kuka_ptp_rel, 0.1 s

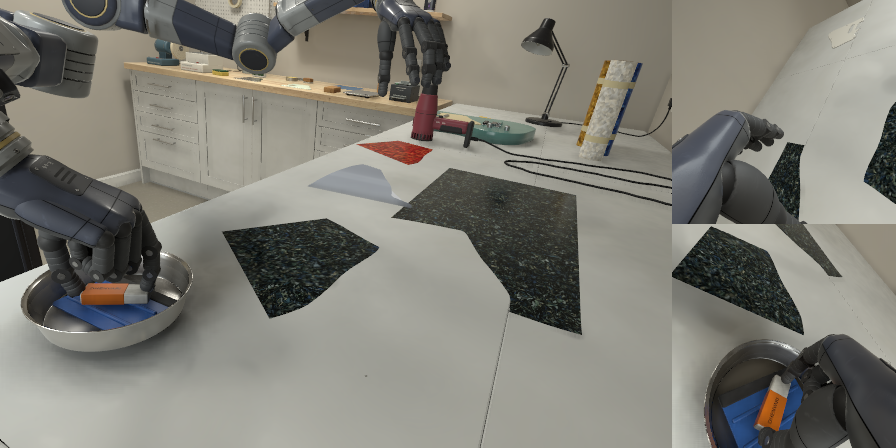R joints -38 74 87 86 -35 -94 -84, 557 -150 43, -3 8 -100, 76 64 3, 33, tips 15 14 125, 15 79 126, 6 45 63, -10 43 56, -22 41 51. L joints 35 83 -43 46 85 -77 -42, 689 259 232, 19 -18 -97, -69 68 -26, 96, tips 15 12 123, 21 -106 124, 4 -106 125, -13 -107 122, -28 -104 102. Torso joints 593. Camera 897 -363 282, -39 83 -41, 88 46 9

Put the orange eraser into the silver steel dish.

R: GRIP(17.7)
R: SET_thumb({thumb_x -0.5, thumb_y -1.6, thumb_z 0.0})
R: SET_index({index_x -0.2, index_y 1.8, index_z 0.3})
